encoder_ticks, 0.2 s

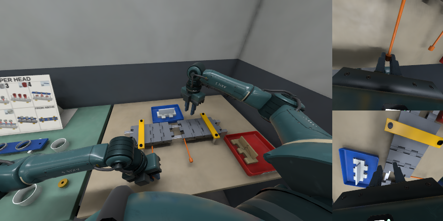R joints 70 52 -63 94 -101 102 -70, 490 -298 117, -1 0 -100, -95 -31 1, 30. L joints 67 22 -89 124 -112 76 -90, 272 -42 41, -6 -33 -94, -17 -92 34, 14. Torso joints 375. Base. Camera 109 -29 493, 72 -26 -64, -34 -94 0
2845,2639,1331,3113,896,3207,1247,30,2807,2296,1039,3454,774,2910,1022,14,375,0,0,2048

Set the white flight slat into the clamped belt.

2869,2550,1320,3017,863,3208,1338,30,2807,2297,1039,3454,774,2909,1022,0,375,0,0,2048
